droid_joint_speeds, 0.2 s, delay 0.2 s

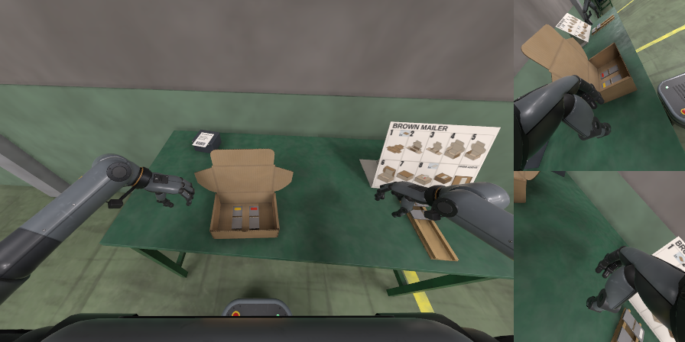R joints -38 79 16 119 76 -38 -3, 435 -463 132, 0 0 -100, 96 28 0, 52, tips 16 12 124, 27 81 125, 6 81 125, -13 40 67. L joints -2 63 -4 123 89 -73 -45, 439 269 144, 0 0 -100, -28 96 0, 40, tips 16 -18 124, 26 -75 125, 6 -75 124, -15 -75 121. Torso joints 764. Base. Head 0 49. Camera 128 0 666, 66 0 -75, 0 -100 0

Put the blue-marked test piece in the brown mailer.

[0.25, 0.03, -0.25, -0.57, 0.17, 0.13, -0.13, 0.45, 0.000, 0.000, 0.000, 0.000, 0.000, 0.000, 0.000, 0.000, 0.000, 0.000, 0.000, 0.000, -0.01, -0.01, -0.01, -0.01, -0.01, 0.01, -0.01, 0.58, 0.000, 0.000, 0.000, 0.000, 0.000, 0.000, 0.000, 0.000, 0.000, 0.000, 0.000, 0.000, 0.007, 0.000, 0.000, 0.00, 0.00, 0.00]
